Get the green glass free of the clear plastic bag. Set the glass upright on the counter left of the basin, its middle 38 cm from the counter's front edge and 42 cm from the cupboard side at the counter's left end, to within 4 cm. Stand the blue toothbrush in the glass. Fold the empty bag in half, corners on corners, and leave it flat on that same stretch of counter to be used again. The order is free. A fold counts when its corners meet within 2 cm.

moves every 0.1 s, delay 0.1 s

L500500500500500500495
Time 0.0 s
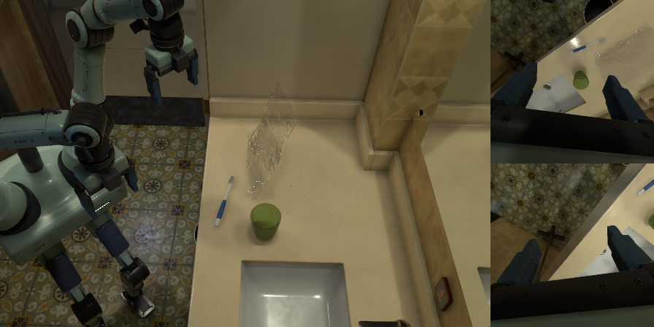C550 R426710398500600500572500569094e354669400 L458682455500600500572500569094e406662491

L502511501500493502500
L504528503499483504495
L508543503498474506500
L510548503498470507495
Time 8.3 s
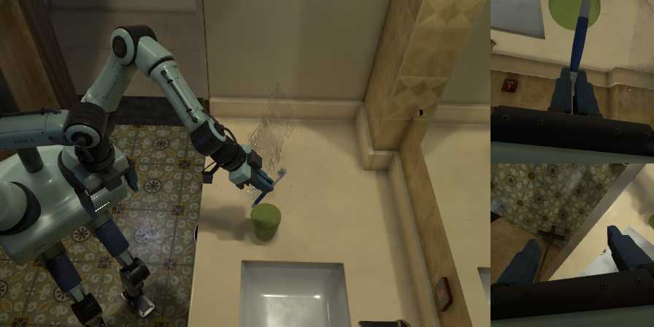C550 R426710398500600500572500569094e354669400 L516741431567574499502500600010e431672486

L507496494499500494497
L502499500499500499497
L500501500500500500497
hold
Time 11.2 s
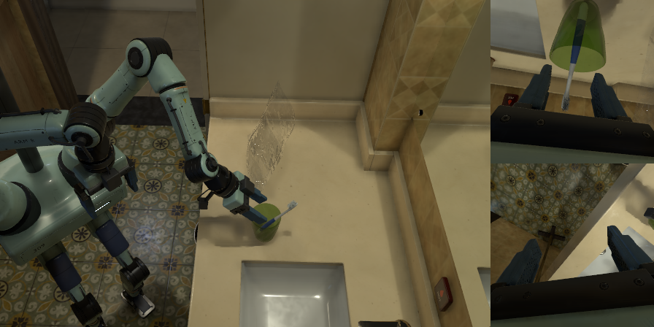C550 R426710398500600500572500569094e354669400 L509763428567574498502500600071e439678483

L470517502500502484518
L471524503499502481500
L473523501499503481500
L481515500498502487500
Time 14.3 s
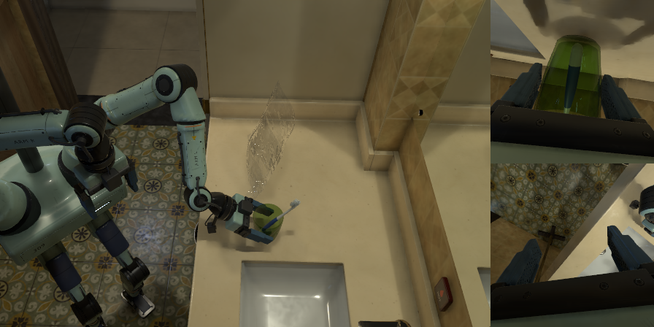C550 R426710398500600500572500569094e354669400 L518781428585553495506500600081e454693477

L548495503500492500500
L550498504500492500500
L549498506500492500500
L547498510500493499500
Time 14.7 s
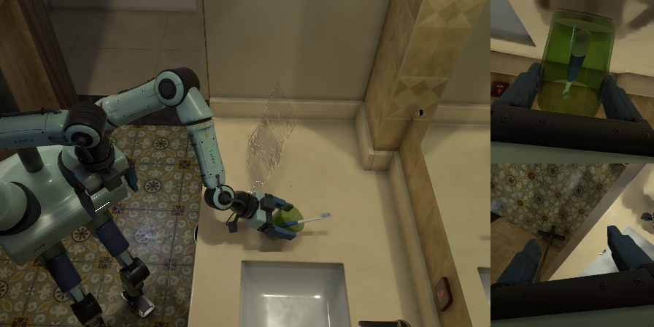C550 R426710398500600500572500569094e353669400 L536778429584553504496500600085e457699475

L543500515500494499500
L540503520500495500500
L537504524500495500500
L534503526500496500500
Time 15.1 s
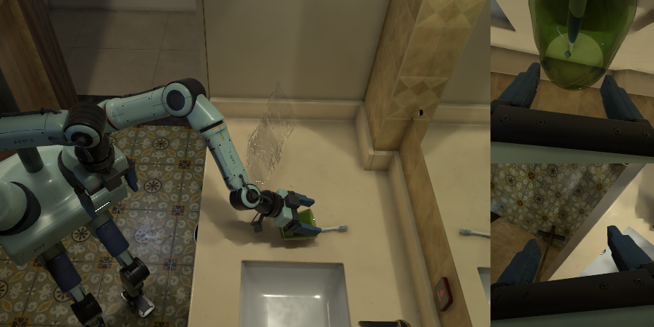C550 R426710398500600500572500569094e353669400 L552778435584553510488500599086e461705474

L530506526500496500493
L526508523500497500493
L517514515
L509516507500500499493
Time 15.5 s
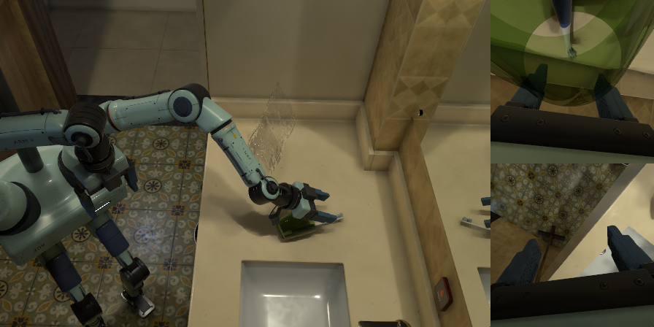C550 R426710398500600500572500569094e353669400 L561780443583554514484500599068e463709475

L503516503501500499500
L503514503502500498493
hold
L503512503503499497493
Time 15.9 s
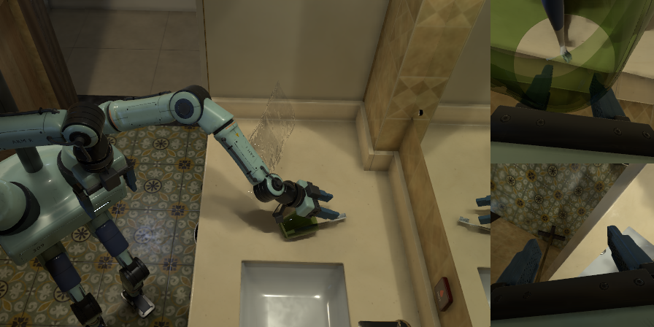C550 R426710398500600500572500569094e353669400 L563781444582556512484502599054e463711476

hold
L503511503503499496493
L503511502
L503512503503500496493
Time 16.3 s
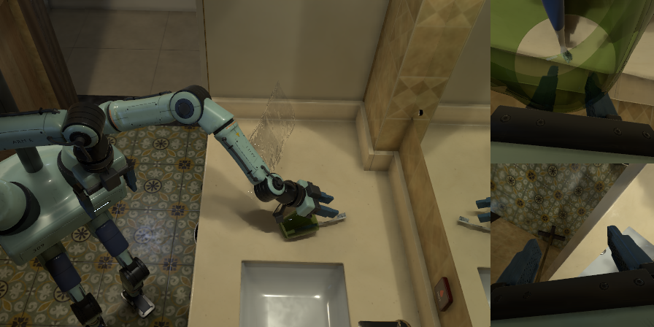C550 R426710398500600500572500569094e353669400 L563781444582556512483502599040e463711476

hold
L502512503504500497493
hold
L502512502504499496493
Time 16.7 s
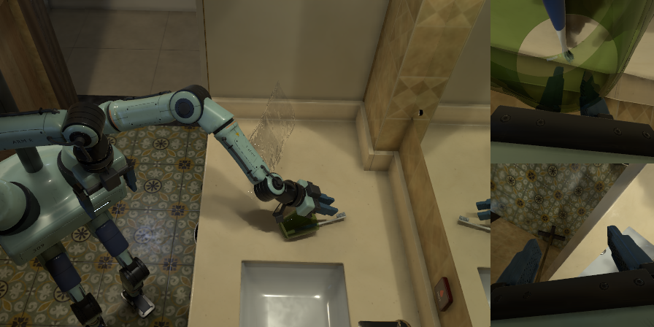C550 R426710398500600500572500569094e353669400 L563781444582556512484503599026e463711476

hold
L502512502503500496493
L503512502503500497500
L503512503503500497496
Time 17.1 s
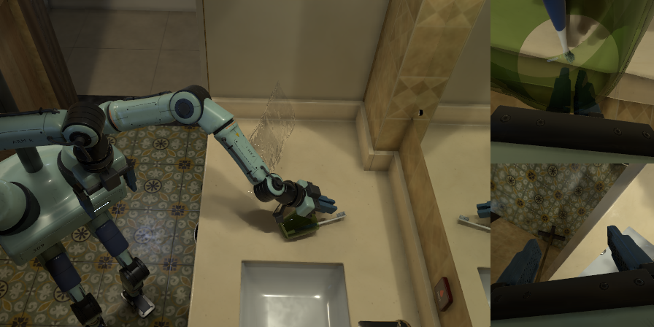C550 R426710398500600500572500569094e353669400 L563781444582556512484502599012e463711476

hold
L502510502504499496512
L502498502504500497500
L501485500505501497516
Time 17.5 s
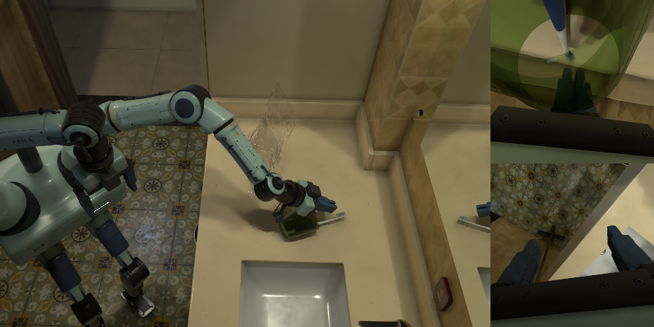C550 R426710398500600500572500569094e353669400 L563781444582556512484502599017e463711476

L498476495509506500500
L492472488513512504511
L485478484519519510500
L481485481524524513512
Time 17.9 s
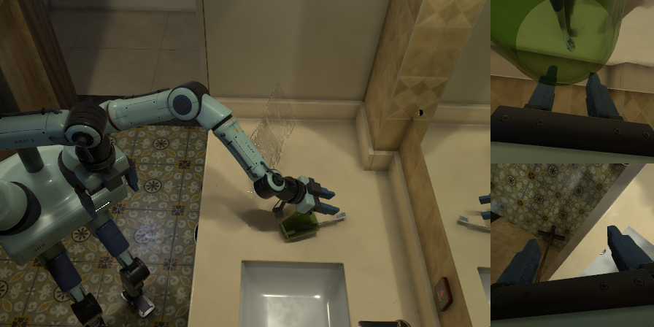C550 R426710398500600500572500569094e354669400 L562775443582556512490493599043e461706476

L480489481526527515500e494488503
L480491481527529515510
L481492485526530515500
L481494487526533514510
